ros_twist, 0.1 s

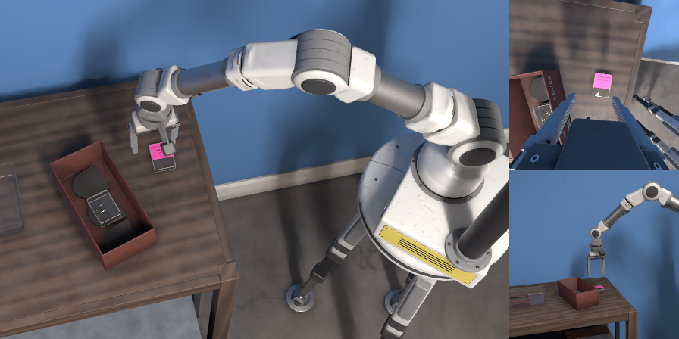R 582 212 101, 9 -8 -99, -67 -74 0, 70. Camera 107 865 1485, 17 -45 -88, -86 -50 9

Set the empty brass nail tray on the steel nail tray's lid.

twist: {linear: {x: -0.002, y: -0.043, z: -0.113}, angular: {x: 0.00, y: 0.00, z: 0.00}}
gripper: {position: 0.070}
